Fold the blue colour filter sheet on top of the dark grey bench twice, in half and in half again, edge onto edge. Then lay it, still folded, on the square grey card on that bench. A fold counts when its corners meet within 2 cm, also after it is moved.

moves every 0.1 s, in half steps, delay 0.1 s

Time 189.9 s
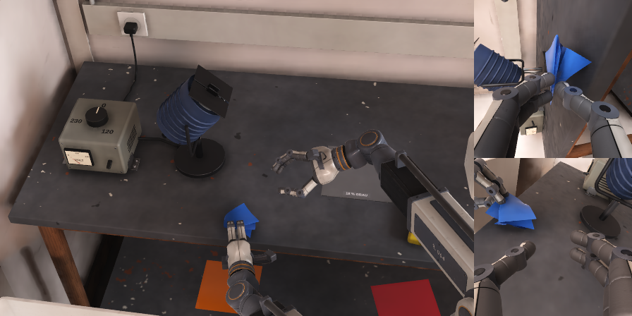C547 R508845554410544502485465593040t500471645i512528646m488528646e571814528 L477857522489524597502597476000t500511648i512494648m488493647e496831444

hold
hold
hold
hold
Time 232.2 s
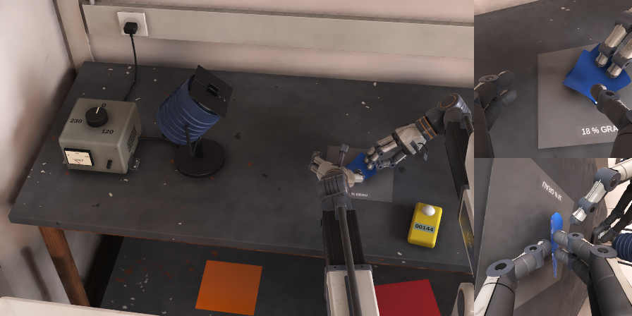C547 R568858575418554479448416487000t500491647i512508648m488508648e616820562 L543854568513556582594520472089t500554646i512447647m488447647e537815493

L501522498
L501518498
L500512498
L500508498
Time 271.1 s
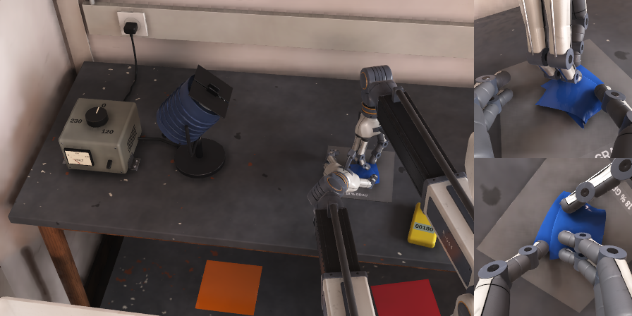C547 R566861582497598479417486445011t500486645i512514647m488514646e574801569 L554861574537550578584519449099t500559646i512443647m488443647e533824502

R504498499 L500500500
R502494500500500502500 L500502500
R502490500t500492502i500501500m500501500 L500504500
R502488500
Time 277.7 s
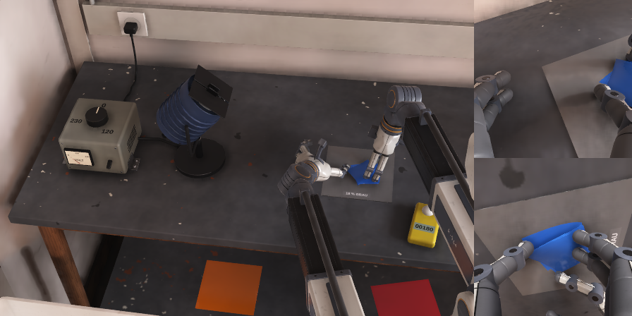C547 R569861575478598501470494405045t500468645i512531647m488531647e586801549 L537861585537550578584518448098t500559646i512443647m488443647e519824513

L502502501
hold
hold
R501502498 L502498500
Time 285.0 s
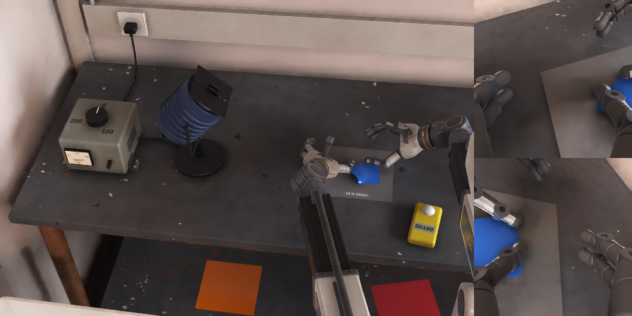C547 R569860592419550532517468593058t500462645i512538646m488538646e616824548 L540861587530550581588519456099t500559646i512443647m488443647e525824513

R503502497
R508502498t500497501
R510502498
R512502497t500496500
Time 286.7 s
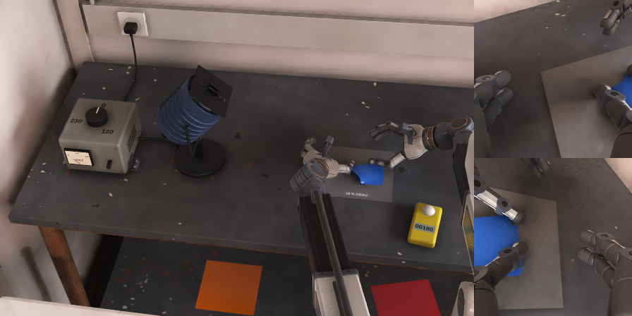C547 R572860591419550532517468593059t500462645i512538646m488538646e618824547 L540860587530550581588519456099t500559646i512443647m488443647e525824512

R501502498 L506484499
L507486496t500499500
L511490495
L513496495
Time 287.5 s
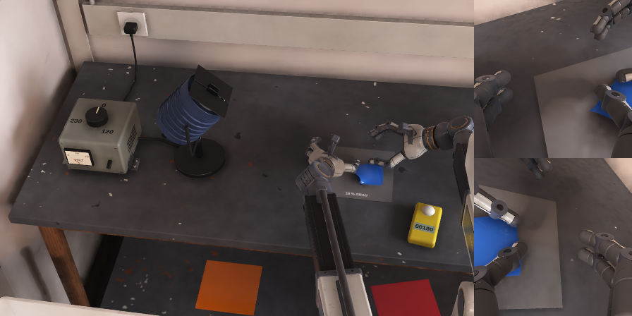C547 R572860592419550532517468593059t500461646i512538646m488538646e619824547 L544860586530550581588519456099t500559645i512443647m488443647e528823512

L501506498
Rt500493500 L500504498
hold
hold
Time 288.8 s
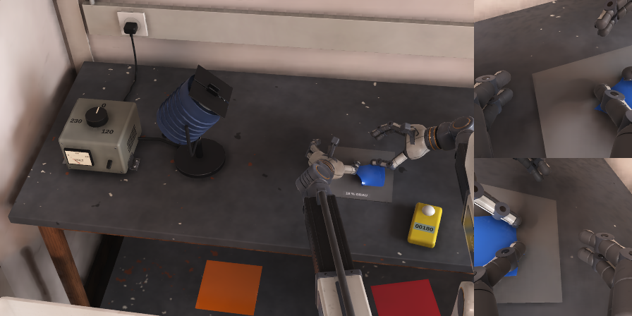C547 R573860591419550532517468593062t500459645i512538646m488538646e620824547 L543861586530550581588518456099t500559646i512443647m488443647e528824512

R506502499t500497500 Lt500501499
hold
Rt500498500
hold
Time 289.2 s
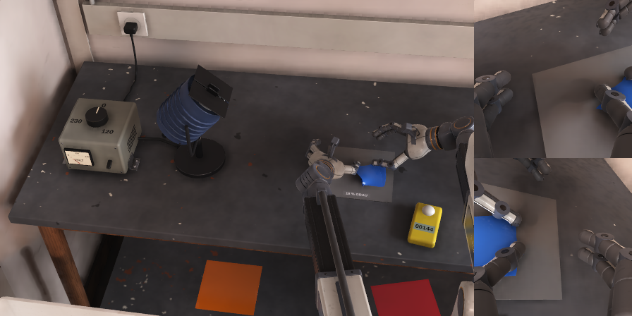C547 R574860591419550532517468593062t500458645i512538646m488538646e620824547 L544861586530550581588518456099t500559645i512443647m488443647e528824512

Rt500499501
Ri500501500m500501500
R502498500t500499501 L500498498
R502496500t500497500i500503500m500503500 L500494498i500499499m500499499
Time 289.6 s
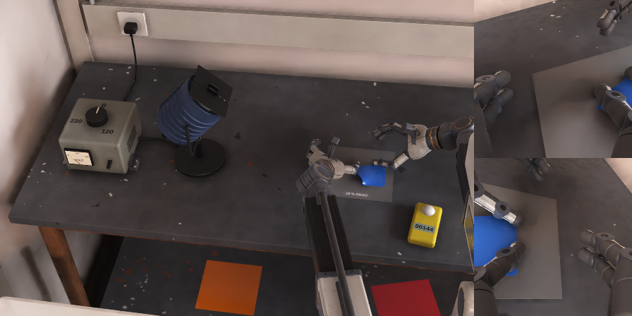C547 R574860591419550532517468593062t500459646i512538646m488538646e620824547 L544861586530550581588518456099t500559645i512443647m488443647e528824512

R504490501 L501488498t500502500
R504484501500500498500t500495499i500504500m500504500 L501480498i500498500m500498500
R505480503498502499500t500497500 L501478498498498500500i500498500m500498500
R504484501496502499500t500497500i500505500m500505500 L502482500496498501500t500502500i500497500m500497500
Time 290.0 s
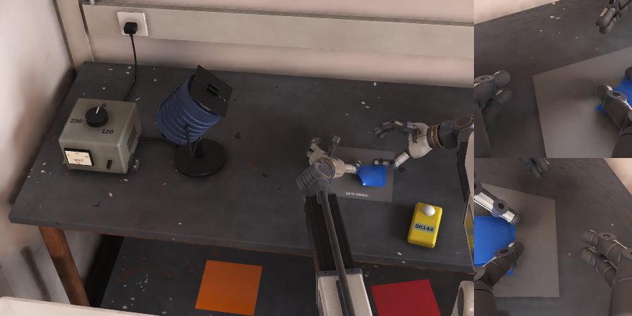C547 R575858592420551532517469593069t500455646i512541646m488541646e621821547 L544859586530551581588519456102t500561645i512441647m488441646e528822511

R508488500495502497500t500499500 L502486500494498501500
R509490502493504498500t500497500i500505500m500505500 L504488499494498501500t500502500i500497500m500497500
R509490502493504498500 L503488497494498501500i500498500
R508492500493504498500t500497500i500504500m500504500 L505490497494498501500t500502500i500498500m500497500
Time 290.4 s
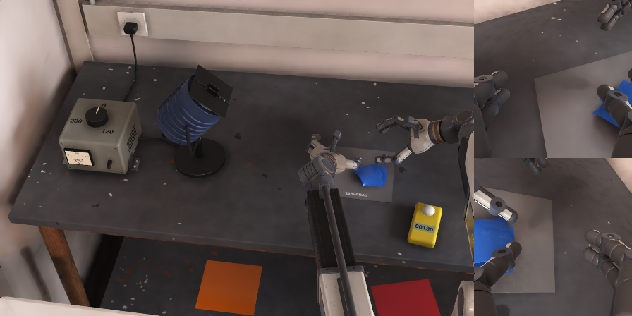C547 R576856592421553531519472594076t500452646i512546647m488546646e621819548 L544857586528554579588518457107t500563645i512438647m488438646e530818513

R508494500493504498500t500497500i500504500m500504500 L505492497496498501500
R508496500493504498500t500497500 L508492498496498501500t500502500i500498500m500498500
R510496500493504498500t500496500i500504500m500504500 L510494498496498501500
R510496500493502498500 L512494497496498501500t500502500i500498500m500499500
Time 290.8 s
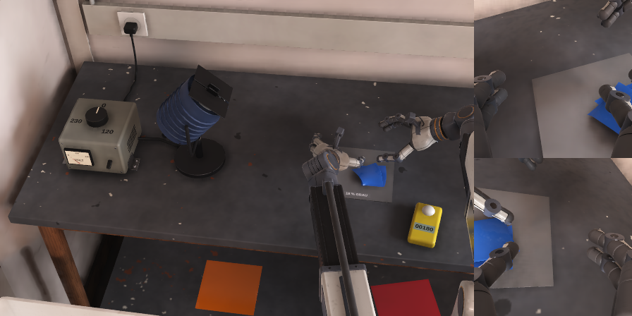C547 R578856593423556531521477595084t500449646i512550647m488550647e622817549 L546856586526557578589517457112t500565645i512436647m488436647e532816513

R510498500496502499500t500496500i500505500m500505500 L511496495496498501500i500499500
R508500498496504499500i500503500m500503500 L511498495496498501500m500499500
R508500498496504499500t500495500i500505500m500505500 L511498495
R506500499496502499500t500497500i500502500m500502500 L510498498498500500500
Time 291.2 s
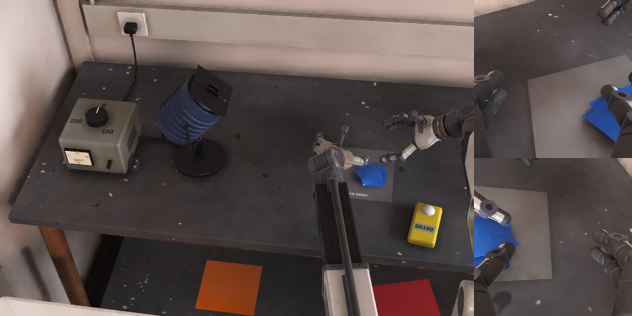C547 R580856593424558530523480595092t500445646i512554647m488554647e623817549 L548856586525560576589517458115t500567645i512435647m488435646e535815514

R506498499t500497500i500503500m500503500 L506498499498500500500
R501498498
L501498496
hold
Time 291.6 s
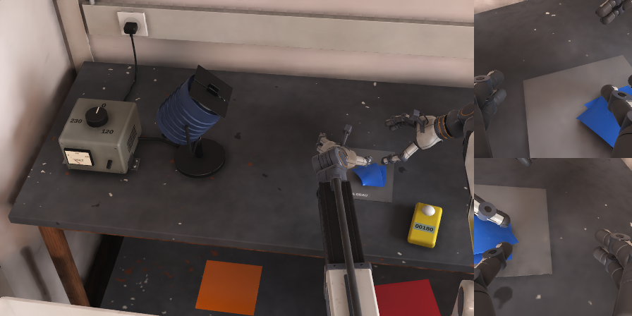C547 R582857593425558530523482595098t500442646i512557647m488557647e624817550 L549856586525560576589516458115t500567645i512435647m488434646e536815514

hold
hold
R501500498 L500500498
R501504496 L500502498
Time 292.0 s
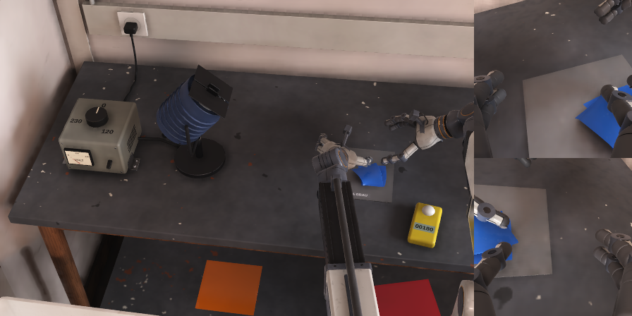C547 R581857593425558530523482595099t500441646i512557647m488557647e624817550 L550856585525560576589516458115t500567645i512435647m488434646e536815514

R501506496 L500504498
R501508496 L500506498
R503512495 L500508498
R501512496 L500510498
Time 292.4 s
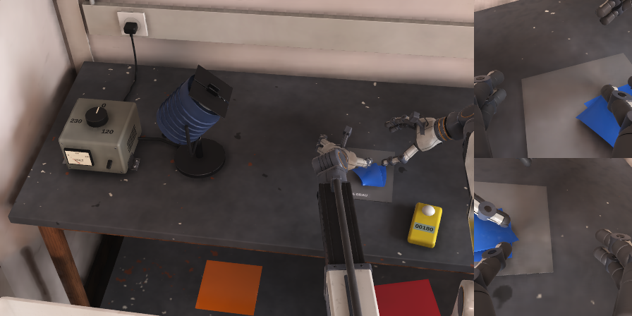C547 R582859593425558530523482595099t500441646i512557647m488557647e624819549 L550858586525560576589516458115t500567645i512435647m488434646e536817514

R500510498 L500510498
R500506498 L500510498
R500506498 L500506498
R500506498501500498500 L500504498
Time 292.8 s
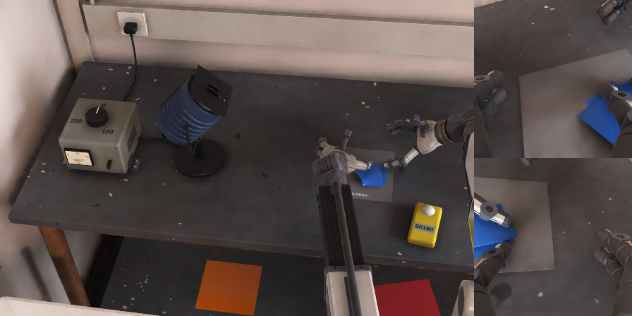C547 R582860593424558529524483596099t500442646i512557647m488557647e624820550 L550860585525560576589516458115t500567645i512435647m488434646e536819514

Rt500499500
L501500498
L503498497
Rt500498500 L506498499t500500501
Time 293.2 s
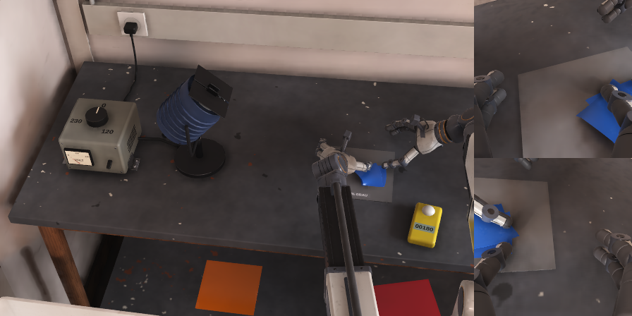C547 R582860592424558529524483596098t500442646i512557647m488557647e624820550 L550861585525560576589516458114t500566645i512435647m488434646e536819514

L508498498
Rt500498499 L508498498
L508500498
L508500498
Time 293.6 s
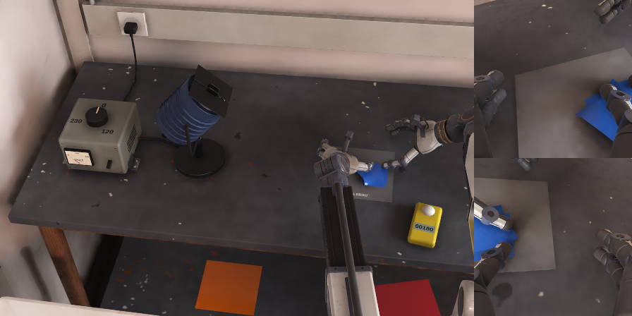C547 R582861593424558529524483596099t500441645i512557647m488557647e624820550 L551861585525560576589516458114t500566646i512435647m488434646e537819514

Rt500498500 L508500498t500501499
L508500498
Rt500497500 Lt500502499
hold
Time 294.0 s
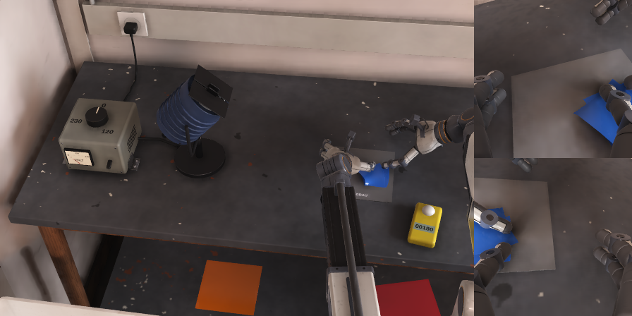C547 R582861593424558529524483596099t500441645i512557647m488557647e624820550 L553861585525560576589516458113t500565646i512435647m488434646e538819514

Rt500497500 L502498500t500503499
hold
hold
Lt500502500
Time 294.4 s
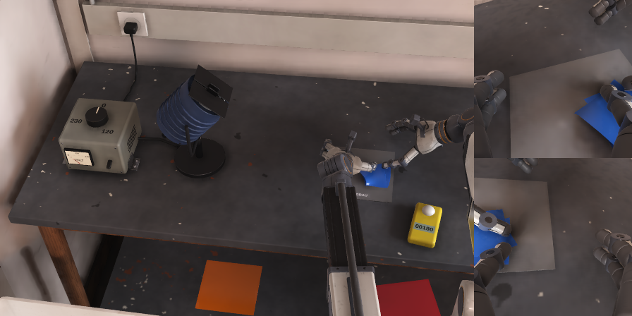C547 R582861593424558529524483596099t500441645i512557647m488557647e624820550 L553861585525560576589516458115t500567645i512435647m488434646e538819514

hold
R500502498t500497501 Lt500501500
R500498498 L500494498t500499500i500501500m500501500
R501492496 L502488500t500494501i500504501m500504501
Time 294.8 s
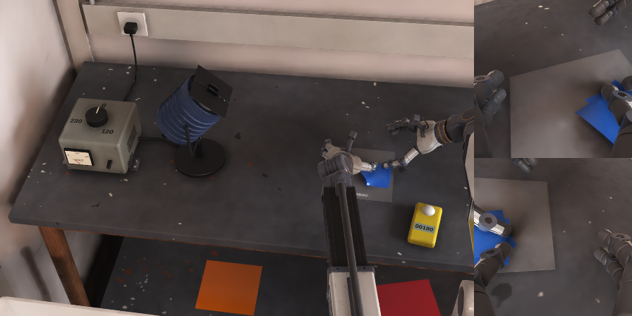C547 R582860593424558529524483596099t500441646i512557647m488557647e624820550 L553861585525560576589516458115t500568645i512435647m488434646e538819514

R501486494504500501500 L502484500502502501500t500490502i500507502m500507502
R503480489505500503500t500499499 L504482501506504499500t500484502i500512502m500512502
R506480484505500505500t500501499 L506484501508506498500t500500499i500501499m500501499
R508486482504500509500t500502500 L511488501510508498500t500502499i500499499m500499499
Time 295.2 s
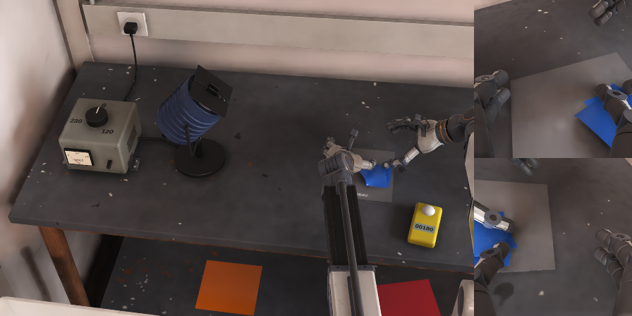C547 R583858592424557530524481595101t500439646i512557647m488557647e625818547 L554858585526559577589517457094t500555647i512444648m488443648e538818513

R507492480505500511500t500502500 L513492503510508498500t500496500i500504500m500504500
R507496478504500509500 L513496503510508498500t500501500i500500499m500501500
R504496474502500510500 L515498502510508498500t500496500i500505500m500505500
R502500475502500510500 L515500501509506496500t500504499i500497499m500498499
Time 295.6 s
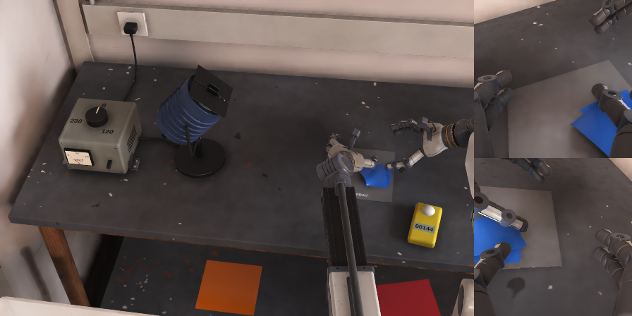C547 R584857588420551532525480595099t500441646i512557647m488558647e628821543 L557857587532553579586519453095t500557647i512444647m488444648e538820513

R503504477502500510500 L515504501507506496500
R502510483 L512508499t500503499
R501514489501500504500 L508510498504502499500
R499514494 L503512497
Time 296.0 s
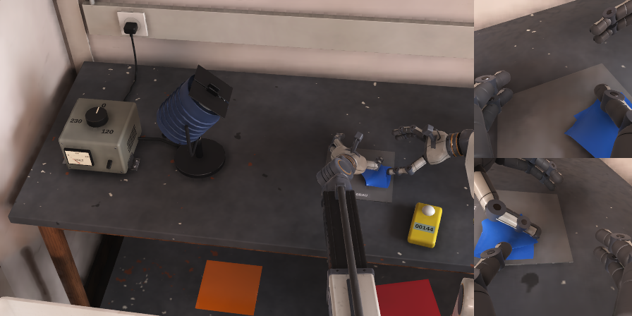C547 R585859584417546533526481594099t500441646i512557647m488558647e630825539 L559859587535549580585519451099t500559646i512442647m488443647e539824513

R499510496 L500512498
R499506496 L500506498
L500502498
R500502498 L500502498
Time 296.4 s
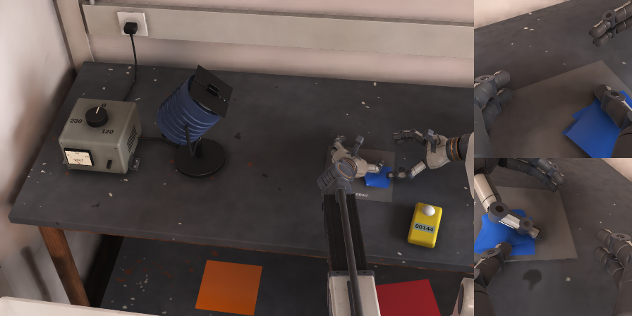C547 R585861583417545533527481594098t500442646i512557647m488558647e630827539 L560861587535548580585519451100t500559645i512442647m488442647e539825513

hold
Rt500498500
Lt500501500
hold
R500502500t500498499
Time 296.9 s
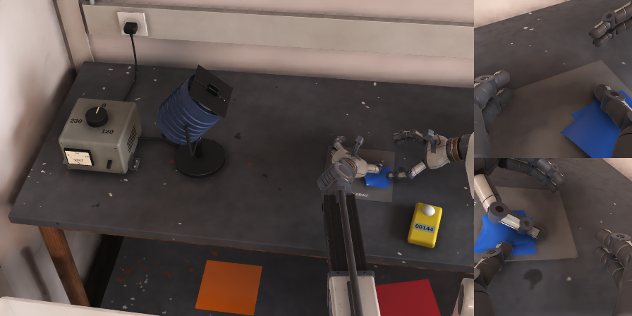C547 R585861583417545532527482595098t500442646i512557647m488558647e630827539 L560861587536548580585518451099t500559645i512442647m488442647e539826513

R498502500
R499502502t500498499
R497502505t500498500 Lt500501500
R498502507
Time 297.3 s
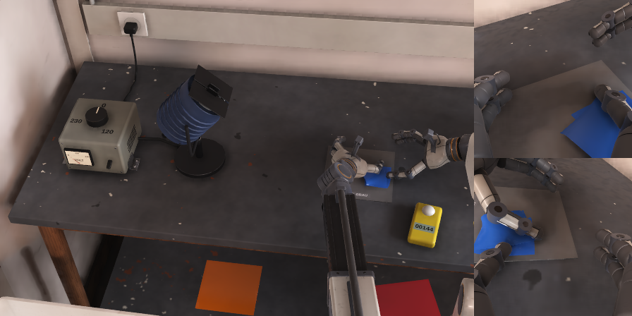C547 R584861584417545532527482595100t500440645i512557647m488558647e630827540 L560861587536548580585518451100t500559645i512442647m488442647e539826513

R496502507
R496502507
R496502507t500502501
R495502505t500503501 Lt500502500
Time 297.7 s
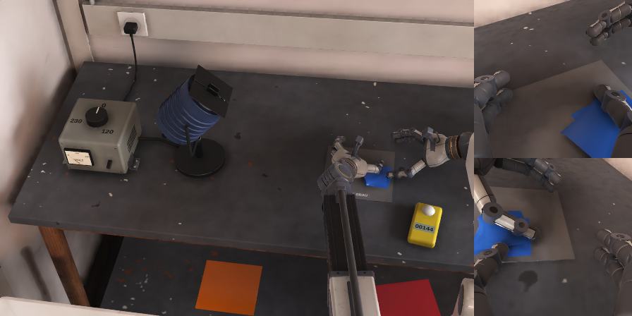C547 R584861585417545532526482595103t500437645i512557647m488558647e630827542 L560861587536548580585518451099t500559645i512442647m488442647e539826513

R495502505t500505501
Rt500506501
Rt500507501
R498502500t500507501
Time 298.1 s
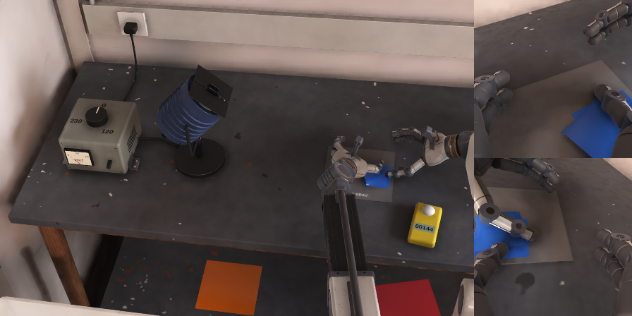C547 R584861586417545532526482595103t500437645i512557647m488558647e630827542 L560861587536548580585518451100t500559645i512442647m488442647e539826513

Rt500507501
hold
R498498500t500506501 L500498498
R500494500 L500494498
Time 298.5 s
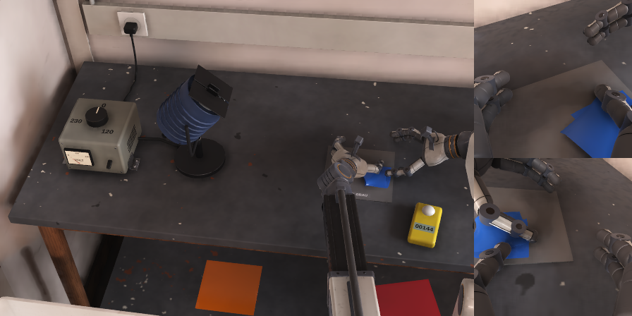C547 R584861586417545532526482595099t500441645i512557647m488557647e629827542 L560861587536548580585518451100t500559645i512442647m488442647e539826513

R502488500 L499484496
R504480499t500499500 L496474493
R508476498t500497500 L491472488t500499500
R510478498t500496500 L487476482
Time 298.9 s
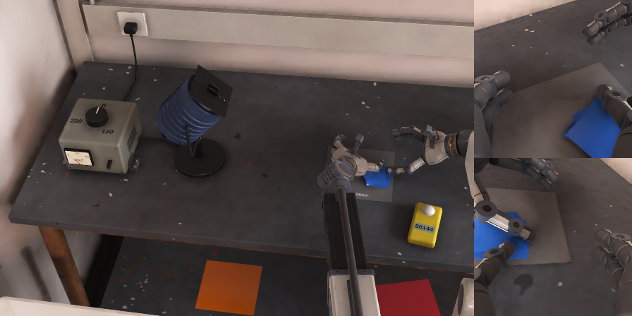C547 R584858586417545533527481594096t500444646i512557647m488557647e630824542 L559858586535548580585519451101t500561645i512442647m488442647e538822512

R511482495 L486480477
R509486496 L485484473
R507490496 L483490471
R505492497 L483492471
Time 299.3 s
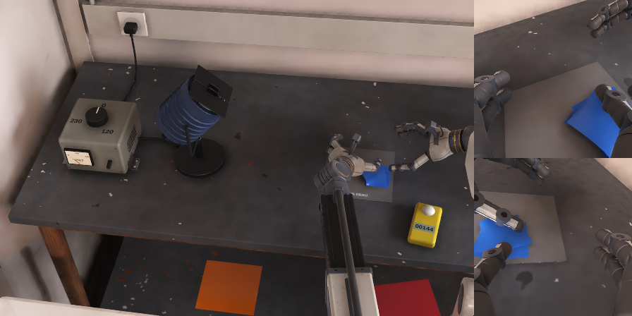C547 R587856586417545533527481594099t500441646i512557647m488558647e632822541 L556855582535548580585519451100t500560645i512442647m488442647e536820507

R505492497 L483494471
R505492497 L485496471
R505492497 L485498471
R505494497 L485500471
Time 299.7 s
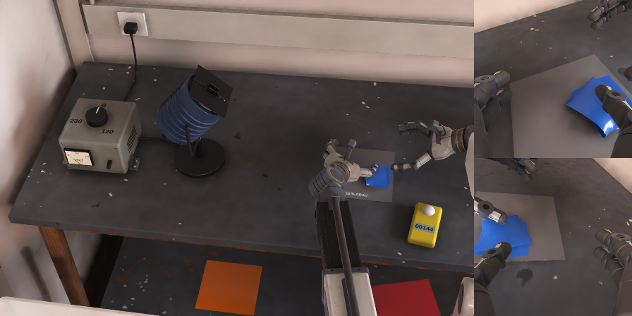C547 R588855586417545533527481594099t500441646i512557647m488557647e633821541 L553855576535548580585519451100t500560645i512442647m488442647e533819502

R503494497 L485506473
L488512476
L492512485
R500496498 L496510493
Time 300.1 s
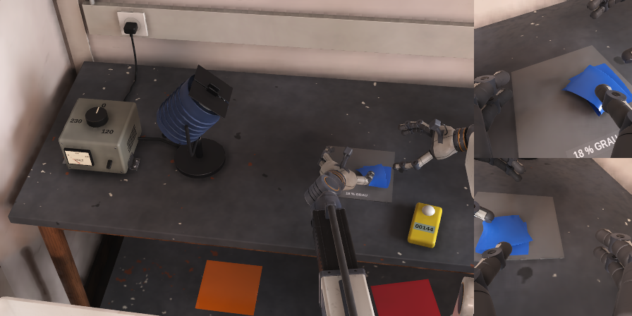C547 R588854585417545533527481594099t500441646i512557647m488558647e633821541 L551856571535548580585519451100t500560645i512442647m488442647e531821498

L499508496
L500508498
L500508500
L500508500
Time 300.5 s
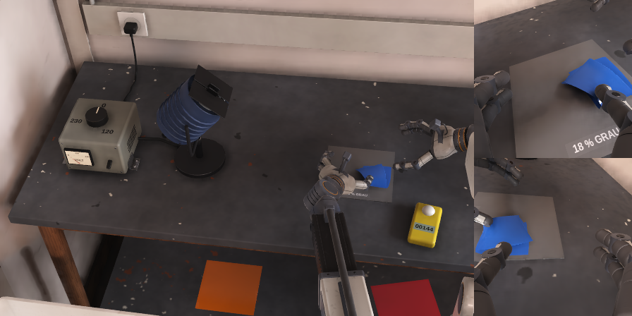C547 R588854586417545533527481594099t500441646i512557647m488558647e633821541 L550859571535548580585519451100t500560645i512442647m488442647e531823498

L500508498
L500506498
L500504498
L500504498
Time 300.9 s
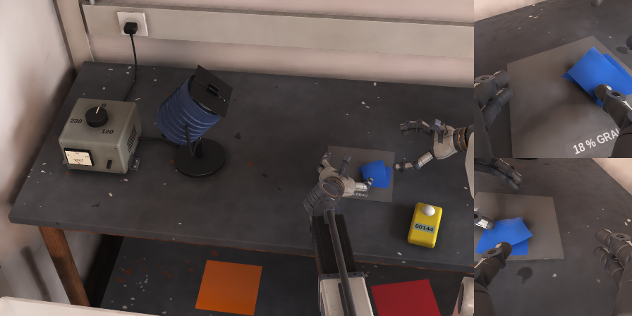C547 R588854586417545533527481594099t500441646i512557647m488558647e633821541 L550861571535548580585519451100t500560645i512442647m488442647e531825498

hold
hold
hold
hold
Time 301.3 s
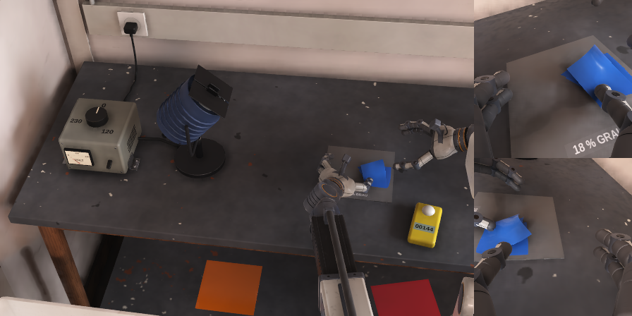C547 R588854585417545533527481594099t500441646i512557647m488558647e633821541 L550861571536548580585519451100t500559645i512442647m488442647e531825498

L498500499
L496500499
L489498499
L485498499
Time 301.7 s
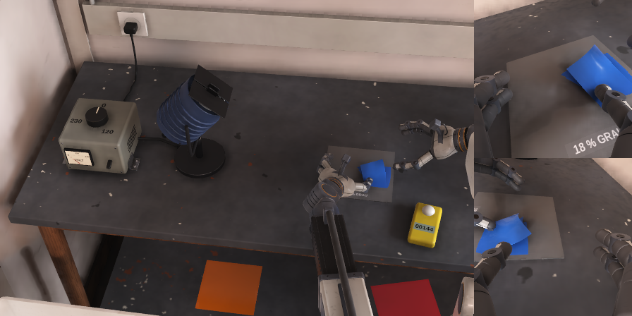C547 R589854585417545533527481594099t500441646i512557647m488558647e633821541 L550861571536548580585518451100t500560645i512442647m488442647e530825498

L484498500
L484498500
L484498500
L482498500
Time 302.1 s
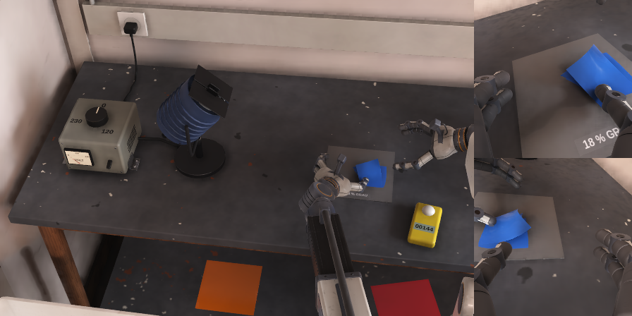C547 R588854585417545533527481594099t500441646i512557647m488558647e633821541 L547861572536548580585519451100t500560645i512442647m488442647e527825498

L482498500
L484498500
L489498499
L494498499
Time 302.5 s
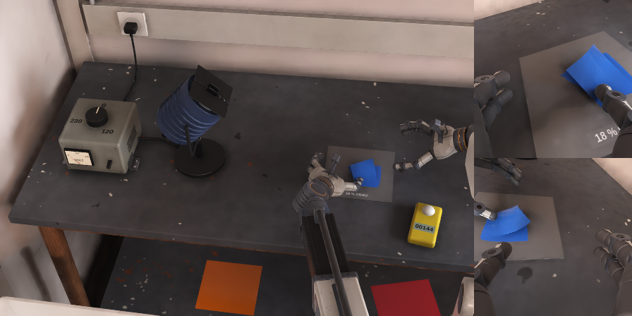C547 R588854585417545533527481594099t500441646i512557647m488558647e633821541 L544861572536548580585519451100t500560645i512442647m488442647e525825499

L496496499
L498494499
L500490498t500499501
L500486498
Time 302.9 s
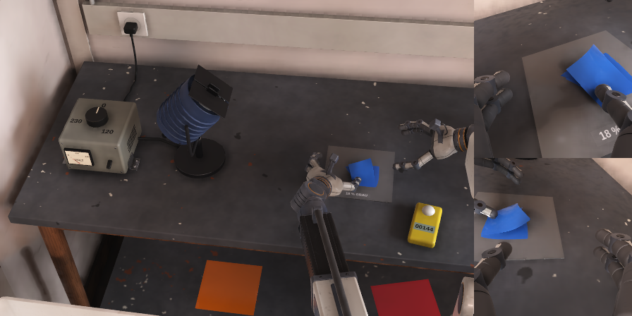C547 R588854586417545533527481594099t500441646i512557647m488558647e633821541 L543861572535548580585519451100t500560645i512442647m488442647e525824499

L499484496
L497482497
L495480497t500501499
L493482498
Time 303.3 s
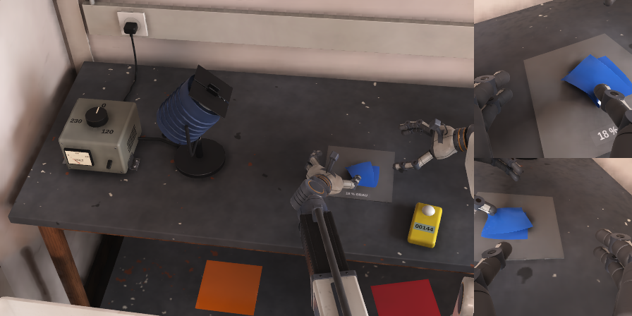C547 R588854586417545533527481594099t500441646i512557647m488558647e633821541 L543858572535548580585519451099t500559646i512442647m488442647e524822498

L491484498
L487486499
L488486501
L490488500
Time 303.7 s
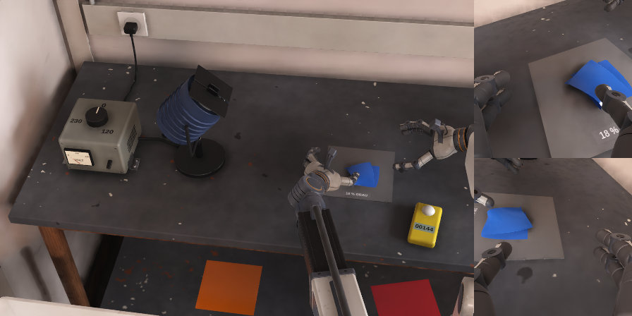C547 R588854586417545533527481594099t500441646i512557647m488558647e633821541 L541855572535548580585519451100t500560645i512442647m488442647e522820499

L492490500
L493492498
L498494499
hold
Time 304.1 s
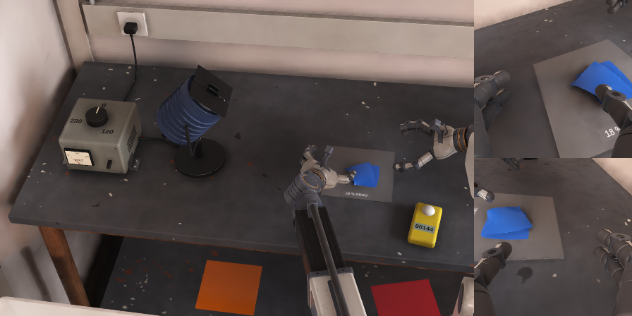C547 R588854586417545533527481594099t500441646i512557647m488558647e633821541 L539854572535548580585519451100t500560645i512442647m488442647e521819499

hold
hold
R498498499 L498496500498500500500
R495498503 L498496507
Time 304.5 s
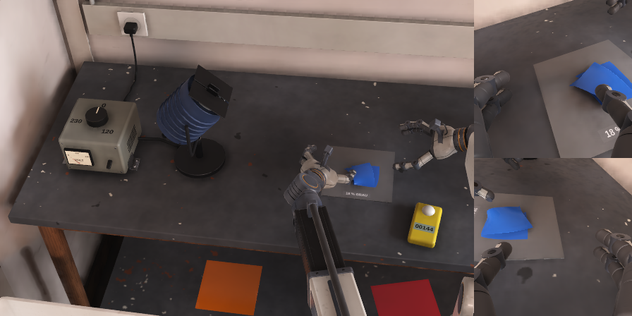C547 R588854586417545533527481594099t500441646i512557647m488558647e633821541 L539854573535549580585519451100t500560645i512442647m488442647e521819499

R488500509 L498496515
R482500513 L495498522
R479500515 L494500526
R477502516 L492502527
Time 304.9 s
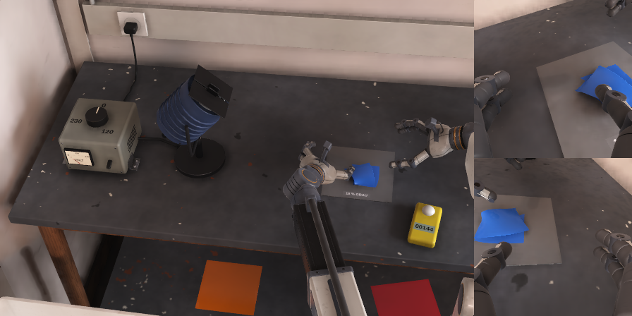C547 R585855588417545533527481594099t500441646i512557647m488558647e631822544 L538854577535549580585519451100t500560645i512442647m488442647e521819504

R475504516 L494502526
R477504514 L494506524
R478506512 L495510522
R482510509 L496516516
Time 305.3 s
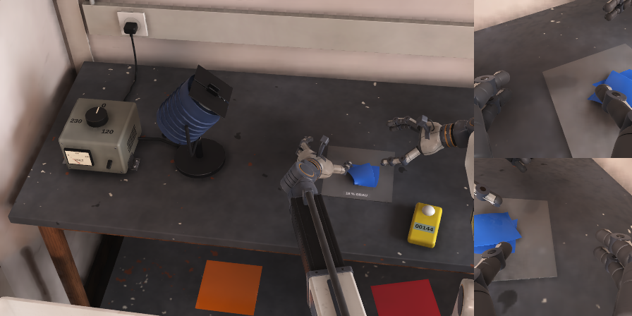C547 R581857592417545532526481594099t500441646i512557647m488558647e627823547 L537856583535549579585519451100t500560645i512442647m488442647e520820509

R489514505 L498518509
R496516501 L498518500
R500514498 L500514498
R499512496 L500512498
